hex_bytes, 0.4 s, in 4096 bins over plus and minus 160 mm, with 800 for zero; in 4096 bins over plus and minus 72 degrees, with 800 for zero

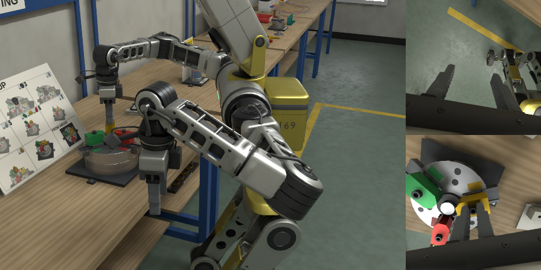R -286 583 1343, 0 100 -1, -16 1 99, 13. L -77 504 768, 0 100 0, 10 0 100, 62. Base. Camera 725, 1 43 90, 100 -2 0

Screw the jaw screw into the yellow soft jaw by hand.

7FF80480480080288FFFF80080080080080080070C800800800
